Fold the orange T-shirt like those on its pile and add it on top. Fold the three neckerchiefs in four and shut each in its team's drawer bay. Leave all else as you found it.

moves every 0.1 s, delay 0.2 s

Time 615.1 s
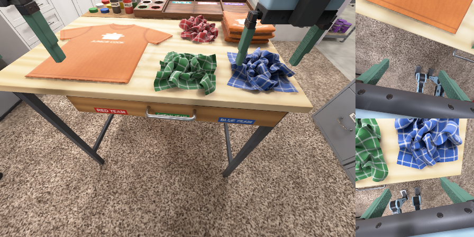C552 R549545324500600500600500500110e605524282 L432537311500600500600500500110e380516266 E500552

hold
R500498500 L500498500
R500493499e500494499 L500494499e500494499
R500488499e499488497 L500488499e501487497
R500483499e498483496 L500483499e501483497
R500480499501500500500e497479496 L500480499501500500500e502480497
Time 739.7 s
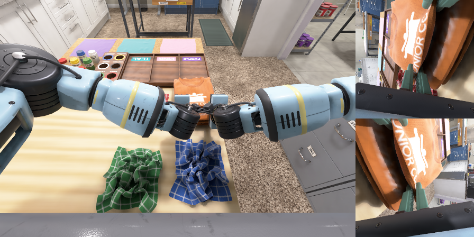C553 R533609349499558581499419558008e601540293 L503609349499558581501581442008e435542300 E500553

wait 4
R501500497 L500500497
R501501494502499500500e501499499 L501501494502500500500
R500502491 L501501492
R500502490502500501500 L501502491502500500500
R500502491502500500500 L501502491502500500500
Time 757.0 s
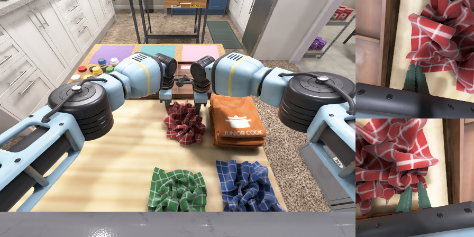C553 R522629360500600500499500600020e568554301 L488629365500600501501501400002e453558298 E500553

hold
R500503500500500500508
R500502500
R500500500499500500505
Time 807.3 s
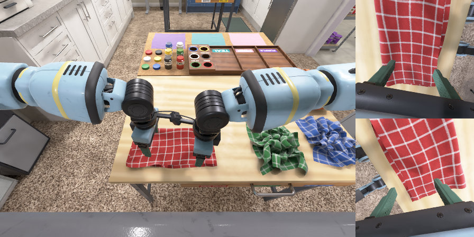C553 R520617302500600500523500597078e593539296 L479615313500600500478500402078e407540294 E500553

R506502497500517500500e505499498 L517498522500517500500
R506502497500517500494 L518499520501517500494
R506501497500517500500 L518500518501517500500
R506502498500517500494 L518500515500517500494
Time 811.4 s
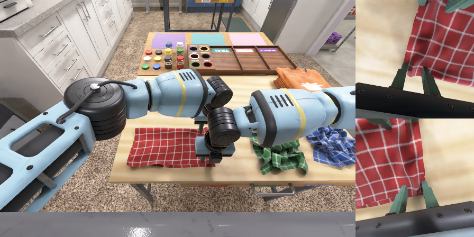C553 R528628299500600500600500501030e600548293 L529628330500600500400500499032e462554296 E500553

hold
R499503500500500500497 L497505501500500501496
L496505501
R498503500500499500495 L496505501500500501495
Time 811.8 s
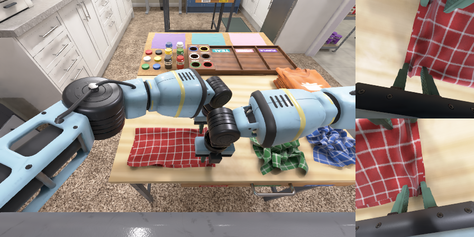C553 R528628299500600500600500501027e600548293 L529628330501600500400501498028e462554296 E500553

R497503500
R497504500499500500496 L496505501499500501496
R497504500 L495505500
R497503500500500500496 L495505500500499501495
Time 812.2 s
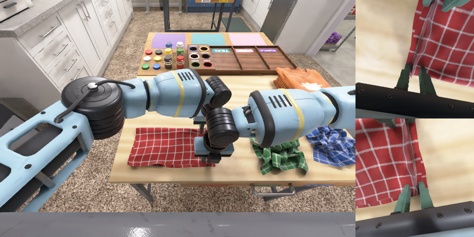C553 R527628299500600500600500501016e599548294 L528628330501600500400501499017e461554296 E500553

R496503500 L495504500
R497503500500500500497 L495504500500500501497
R497503500 L495504500
R497503500500500500497 L495504500500500500497
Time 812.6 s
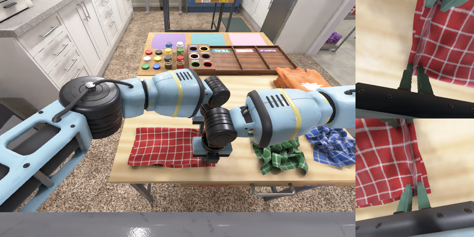C553 R525628299500600500600500501010e598548294 L527628330500600500400500498010e460554297 E500553

R497503500 L494504501
R496503500 L494504501
R496503501 L494504501
R497503500
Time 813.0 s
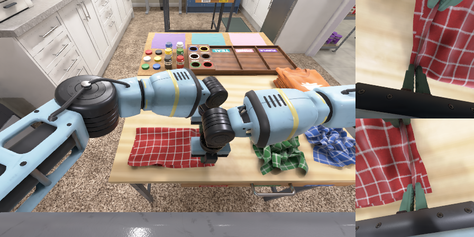C553 R524628299500600500600500501006e597549295 L526628330501600500400501499005e457554297 E500553

hold
hold
hold
R501503500499500500503
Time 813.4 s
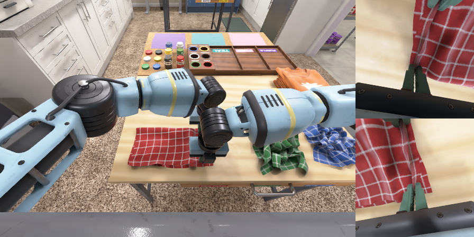C553 R523628299500600500600500501006e596549295 L525628330501600500400501499005e457554297 E500553

R502503500499500500507
R503504500500500500500
R504504499500500500506
R505504499
R505504500500500500507
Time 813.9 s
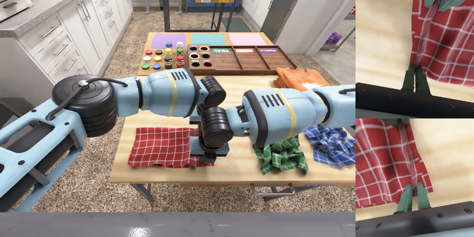C553 R524628299500600500600500501017e597549295 L525628330501600500400501499005e457554297 E500553

R505503500
R505503500500500499507
R505503500
R506503500499500500506
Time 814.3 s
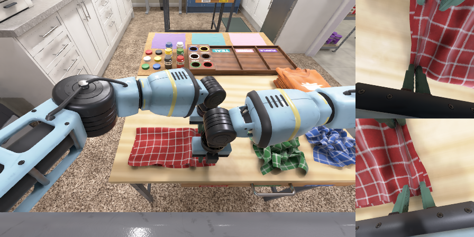C553 R526628299500600500600500501030e599549294 L525628330501600500400501499005e457554297 E500553

R506503501
R505503500500500500507
R504503500
R504502500500500499504
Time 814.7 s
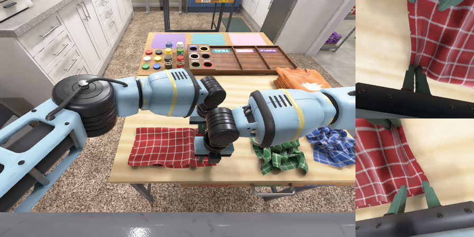C553 R527628299500600500600500501042e601549293 L525628330501600500400501499005e457554297 E500553

R504500500
R503497500499500500504
R503494500
R503493501500500500504
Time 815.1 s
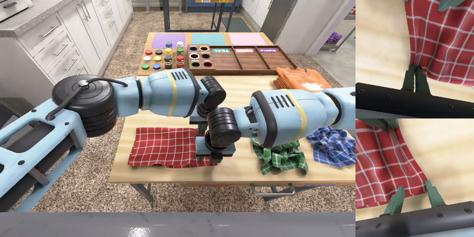C553 R529628299500600500600500501050e601548293 L525628330501600500400501499005e457554297 E500553

R506496500500500503500
R508499499500500505500e516498491
R506501498500500504500
hold
